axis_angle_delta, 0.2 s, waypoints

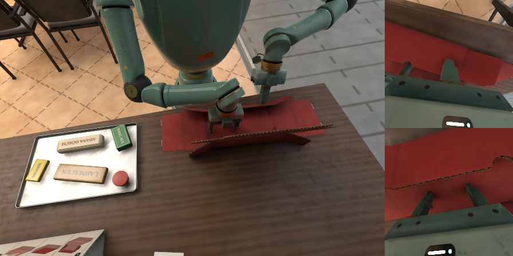R 394 -19 815, 1 0 -100, 21 98 0, 81. L 348 161 852, 39 -19 -90, 21 97 -12, 0. Base. Camera 729 -217 1482, -49 12 -86, 31 95 -5

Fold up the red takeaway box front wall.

right position: -0.2 -0.1 -0.9; rotation: 0.23 0.62 0.75 0.5
left position: -1.3 0.5 1.0; rotation: -0.88 0.48 0.00 1.6
base: 0.0 0.0 0.0
